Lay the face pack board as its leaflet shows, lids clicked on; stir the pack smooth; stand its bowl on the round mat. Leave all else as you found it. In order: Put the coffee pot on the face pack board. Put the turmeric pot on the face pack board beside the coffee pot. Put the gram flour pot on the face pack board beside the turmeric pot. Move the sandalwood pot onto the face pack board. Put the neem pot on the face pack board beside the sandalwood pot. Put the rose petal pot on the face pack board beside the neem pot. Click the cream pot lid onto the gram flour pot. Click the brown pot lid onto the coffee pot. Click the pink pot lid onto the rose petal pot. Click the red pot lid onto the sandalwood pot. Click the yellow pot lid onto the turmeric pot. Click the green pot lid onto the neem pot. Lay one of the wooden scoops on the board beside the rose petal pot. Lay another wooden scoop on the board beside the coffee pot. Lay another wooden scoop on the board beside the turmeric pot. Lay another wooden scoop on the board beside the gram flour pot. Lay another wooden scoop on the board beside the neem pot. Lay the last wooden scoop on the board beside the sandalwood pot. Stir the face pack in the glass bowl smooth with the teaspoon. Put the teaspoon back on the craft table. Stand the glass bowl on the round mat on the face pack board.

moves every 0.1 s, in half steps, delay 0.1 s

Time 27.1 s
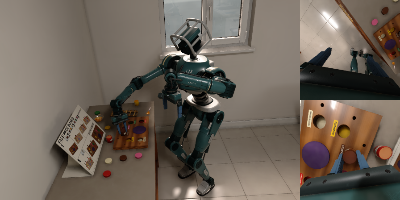C529 R431747586512597477412499452038e457689665 L516672521500600500443500582110e587643521

R501510499
hold
R500502500500500500520
hold
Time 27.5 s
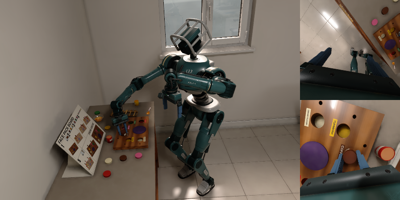C529 R431749586512597477412499452038e458690665 L516672521500600500443500582110e587643521

hold
hold
hold
hold
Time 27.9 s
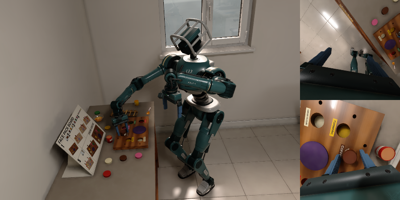C529 R431749586512597477412499452058e458690665 L516672521500600500443500582110e587643521

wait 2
R499488501
R500476503500502500500
R500462514500510500500
R502458527500522500500
R504460548500542500500
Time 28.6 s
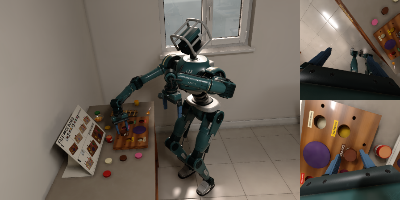C529 R431745587511597476411499454058e456688667 L516672521500600500443500582110e587643521

R507468565500558500500
R510480579500568500500
R512488586499574499500
R512492592500578497500
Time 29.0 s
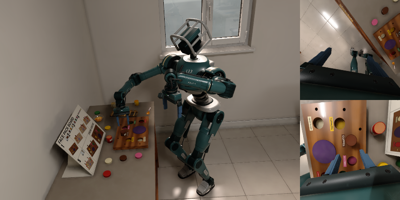C529 R432738599501597474401498490058e453688685 L516672521500600500443500582110e587643521

R511494593501578499500
R509494592501578499500
R508496590500578500500
R506500592500578500500e516486573
